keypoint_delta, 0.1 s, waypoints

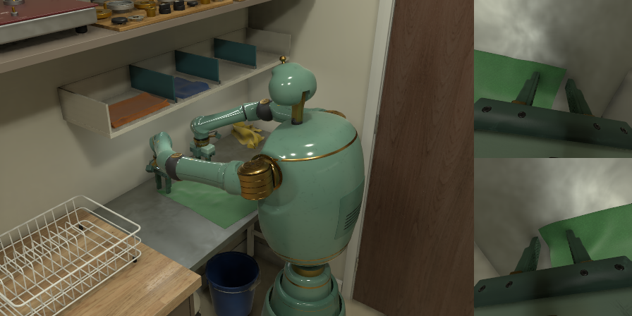R -158 1045 1838, 2 100 3, 77 0 -64, 46. L -314 1045 1665, -3 100 -2, -77 -1 64, 46. Base. Camera 1919, 0 48 88, 100 1 0

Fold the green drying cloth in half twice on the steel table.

R491502507504500495497499501 L496502502502499496496499503 B500500500
